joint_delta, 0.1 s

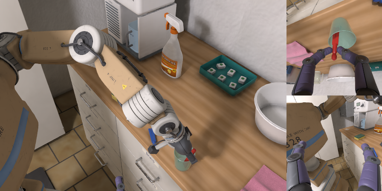R joints 82 36 -73 82 -53 70 150, 350 -70 257, -52 85 -7, 84 50 -23, 126, tips 0 -74 146, 0 74 147. L joints 112 -7 -128 57 -66 13 92, 580 158 90, 39 20 -90, -46 89 0, 9, tips 0 14 146, 0 -11 146. Torso joints 470. Camera 501 -295 784, -10 70 -71, 99 14 0

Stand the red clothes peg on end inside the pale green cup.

L500502501503500499500491t500497499i500505498
